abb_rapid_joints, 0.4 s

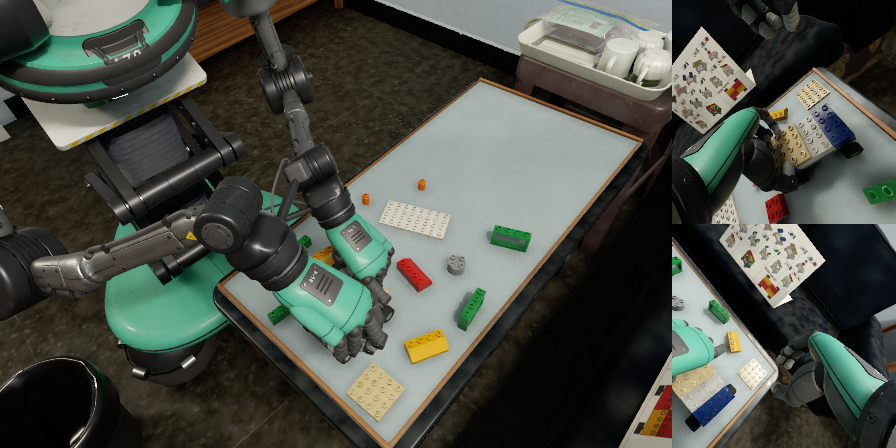R joints 58 13 -41 99 20 -80 21, 614 7 183, 0 0 -100, 91 42 0, 29, tips 15 25 124, 24 69 125, 6 69 125, -10 40 66, -22 39 60. L joints 21 12 -26 114 -10 -74 32, 527 105 68, 0 0 -100, -100 -5 0, 30, tips 16 -17 109, 16 -78 109, 6 -45 63, -10 -43 56, -22 -42 51. Torso joints 59. Camera 837 -145 699, -54 38 -76, 65 76 -8
T_ROB_R: MoveAbsJ [57.9,12.5,-41.1,98.5,20.0,-80.2,20.5], vmax, fine, tool0;
T_ROB_R: g_MoveTo 29.2;
T_ROB_R: Set_thumb [14.8,24.7,124.3];
T_ROB_R: Set_index [24.0,69.1,125.4];
T_ROB_R: Set_middle [6.0,68.7,125.5];
T_ROB_R: Set_ring [-9.6,39.9,66.2];
T_ROB_R: Set_little [-21.5,39.3,59.5];
T_ROB_L: MoveAbsJ [21.3,12.1,-25.9,113.8,-9.6,-74.2,32.1], vmax, fine, tool0;
T_ROB_L: g_MoveTo 29.5;
T_ROB_L: Set_thumb [15.6,-16.9,108.8];
T_ROB_L: Set_index [15.7,-77.6,108.9];
T_ROB_L: Set_middle [6.1,-45.3,63.0];
T_ROB_L: Set_ring [-9.8,-42.6,56.3];
T_ROB_L: Set_little [-22.0,-42.2,51.0];
Set_torso [58.8];

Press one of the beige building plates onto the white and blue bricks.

T_ROB_R: MoveAbsJ [57.9,12.5,-41.1,98.5,20.1,-80.2,20.5], vmax, fine, tool0;
T_ROB_R: g_MoveTo 29.4;
T_ROB_R: Set_thumb [14.8,24.4,124.3];
T_ROB_R: Set_index [24.0,69.2,125.4];
T_ROB_R: Set_middle [5.9,68.5,125.7];
T_ROB_R: Set_ring [-9.5,40.0,65.6];
T_ROB_R: Set_little [-21.4,39.3,59.5];
T_ROB_L: MoveAbsJ [21.2,12.2,-25.8,113.6,-9.6,-73.8,32.2], vmax, fine, tool0;
T_ROB_L: g_MoveTo 14.2;
T_ROB_L: Set_thumb [16.6,-35.6,102.7];
T_ROB_L: Set_index [18.7,-59.6,101.9];
T_ROB_L: Set_middle [6.2,-45.3,63.0];
T_ROB_L: Set_ring [-9.9,-42.7,56.1];
T_ROB_L: Set_little [-21.6,-42.3,50.9];
